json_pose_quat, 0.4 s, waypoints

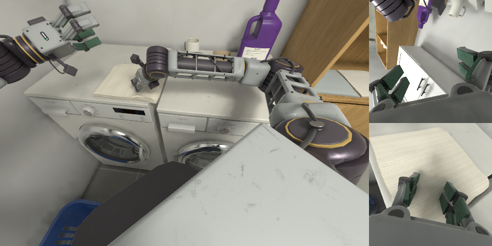R 628 -225 36, 71 5 -70, 6 -100 0, 59. L 607 -126 282, 7 -99 12, 79 -2 -61, 112. Camera 86 -47 421, 50 -38 -78, -61 -79 0
{"right": {"position": [0.628, -0.225, 0.036], "rotation": [0.014, -0.923, -0.027, -0.384], "gripper": 0.059}, "left": {"position": [0.607, -0.126, 0.282], "rotation": [0.352, 0.272, 0.606, -0.660], "gripper": 0.112}}

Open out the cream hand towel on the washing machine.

{"right": {"position": [0.628, -0.225, 0.033], "rotation": [0.012, -0.924, -0.027, -0.381], "gripper": 0.058}, "left": {"position": [0.668, -0.112, 0.292], "rotation": [0.279, -0.003, 0.641, -0.715]}}
